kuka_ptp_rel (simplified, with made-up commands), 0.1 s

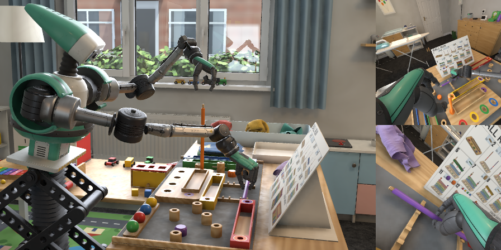R joints 86 -7 -82 31 46 -56 50, 716 21 32, 0 0 -100, 100 -4 0, 1, tips 15 34 124, 16 58 125, 7 44 66, -10 41 58, -21 40 53. L joints 87 61 -40 100 92 -84 35, 531 213 366, -7 -42 -91, -98 18 -1, 29, tips 15 -16 124, 15 -77 126, 7 -43 74, -10 -40 66, -21 -40 59. Torso joints 193. Base. Camera 731 -1541 549, -14 97 -19, 99 15 1

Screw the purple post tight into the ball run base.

R: PTP_REL {A1 0.03, A2 0.02, A3 0.02, A4 0.06, A5 0.00, A6 -0.06, A7 0.01}
R: GRIP(0.0)
L: GRIP(28.9)
